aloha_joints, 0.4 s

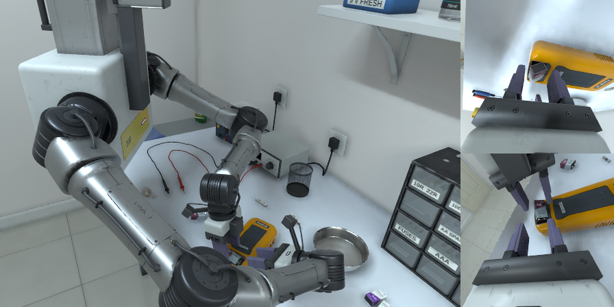R joints 64 37 -90 74 134 -104 72, 432 -194 840, -84 39 -37, 47 86 -18, 36. L joints 68 -3 -97 101 57 -87 78, 354 -151 832, 15 -8 -98, 46 89 0, 42. Torso joints 305. Base. Camera 390 -772 1470, -5 86 -50, 100 8 4
[1.185, -0.048, -1.686, 1.760, 1.003, -1.515, 1.364, 0.45, 1.119, 0.640, -1.568, 1.289, 2.334, -1.816, 1.257, 0.38, 0.305, 0.000, 0.000, 0.000]

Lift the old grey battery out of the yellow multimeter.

[1.178, -0.047, -1.718, 1.740, 0.991, -1.477, 1.356, 0.45, 1.120, 0.641, -1.567, 1.291, 2.335, -1.817, 1.258, 0.38, 0.305, 0.000, 0.000, 0.000]
